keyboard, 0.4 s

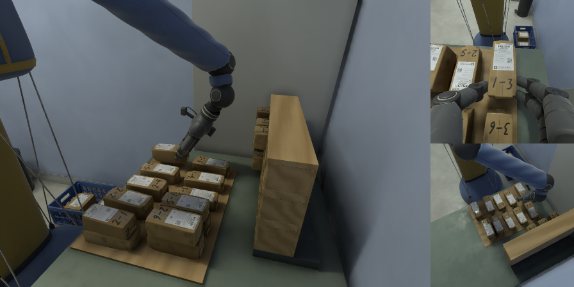R -109 423 738, -52 84 14, 25 -1 97, 48, tips 0 -36 176, 15 35 178, -15 35 178. Base. Camera 503, 1 47 88, 100 -2 0

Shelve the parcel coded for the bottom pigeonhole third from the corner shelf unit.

> d2 r33 s3 i2 q7 l5 x15
